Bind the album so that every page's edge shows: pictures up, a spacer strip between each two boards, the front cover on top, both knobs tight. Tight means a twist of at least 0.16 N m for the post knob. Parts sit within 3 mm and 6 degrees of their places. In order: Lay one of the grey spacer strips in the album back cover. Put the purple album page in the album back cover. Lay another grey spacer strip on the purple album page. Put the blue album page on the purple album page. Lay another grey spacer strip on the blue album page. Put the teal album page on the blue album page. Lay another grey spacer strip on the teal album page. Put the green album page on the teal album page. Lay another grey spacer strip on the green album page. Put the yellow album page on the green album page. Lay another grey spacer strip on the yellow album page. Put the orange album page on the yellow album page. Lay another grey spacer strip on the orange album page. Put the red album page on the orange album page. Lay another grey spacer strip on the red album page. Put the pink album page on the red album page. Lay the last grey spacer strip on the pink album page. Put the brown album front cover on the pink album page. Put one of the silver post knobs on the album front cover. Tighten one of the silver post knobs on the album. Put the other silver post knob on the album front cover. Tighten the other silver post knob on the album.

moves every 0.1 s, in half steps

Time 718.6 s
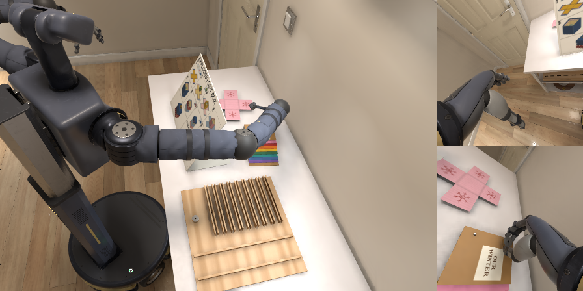C551 R573734472500600500520500598018t515531624i523565625m506563625r490541557l479540552e529665384 L377678523500600500433500426096t515512623i521394624m504394625r487393622l472396602e287634472

R500500500500514500500
R500500500500528500500t501509498r500501499l500501499e503476495
R500500500500534500500
R498500501500534500500
R499500502500534500500r499502499
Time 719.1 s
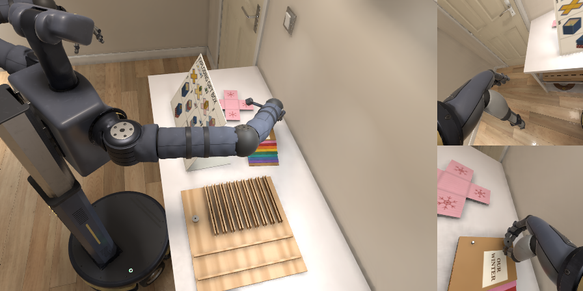C551 R573734472500600500544500590018t515531624i523565625m506563625r490542556l478541551e529660383 L377678523500600500433500426096t515512623i521394624m504394625r487393622l472396602e287634472

R501498502500534500500
R498500501500534500500t501510497
R498500501500532500500
R501500502500522500500
R501500502t502511497
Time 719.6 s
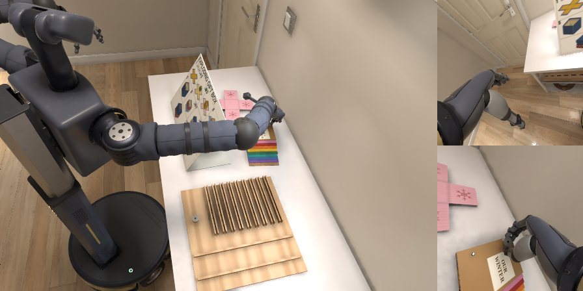C551 R573734472500600500565500576018t514531624i523565625m506563625r490543556l478542551e529654385 L377678523500600500433500426096t515512623i521394624m504394625r487393622l472396602e287634472

Rt502510497
hold
R500500500500502500500t501509498
R500500500500514500500
R500500500500526500500
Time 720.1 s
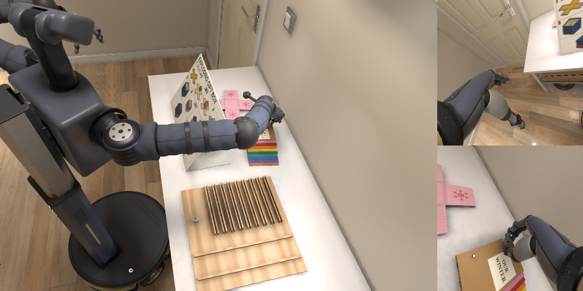C551 R573734472500600500570500572018t514531624i523565625m506563625r490543556l478542551e529654386 L377678523500600500433500426096t515512623i521394624m504394625r487393622l472396602e287634472

R500500500500532500500e500504506
R500498500500534500500
R500500500500536500500t502510497
R500500500500534500500
R500500500500534500500
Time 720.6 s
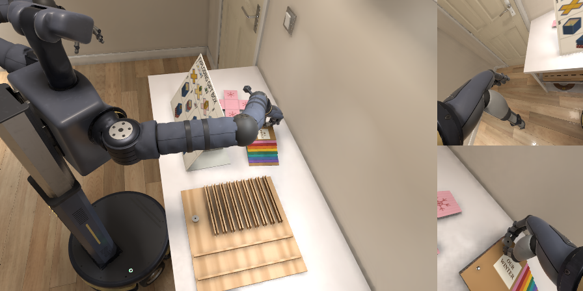C551 R573734472500600500589500546018t515531624i523565625m506562625r490543556l478542551e528655389 L377678523500600500433500426096t515512623i521394624m504394625r487393622l472396602e287633472

R501500502500532500500
R501498502500520500500
hold
hold
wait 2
R500500500500514500500
